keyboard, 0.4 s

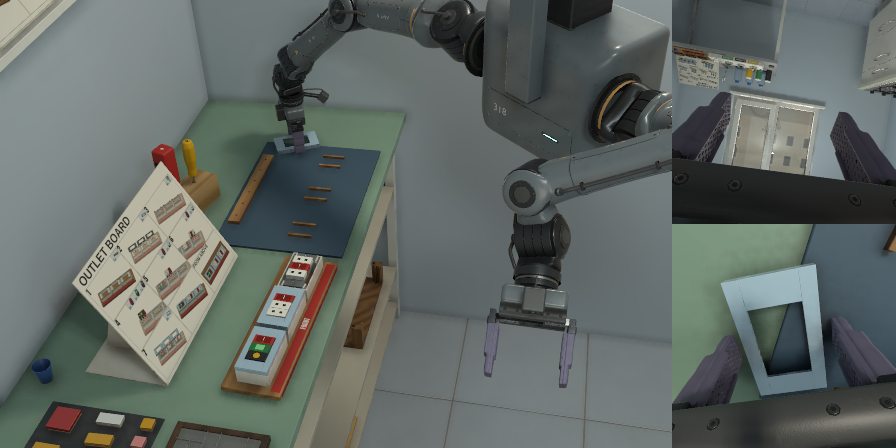R -205 1378 2133, 0 100 1, 22 1 -97, 85. L 205 983 879, -22 50 -84, 97 0 -26, 94. Base. Camera 1403, -4 62 78, 100 7 0

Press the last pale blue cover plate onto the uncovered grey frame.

R> f2 w1 x40
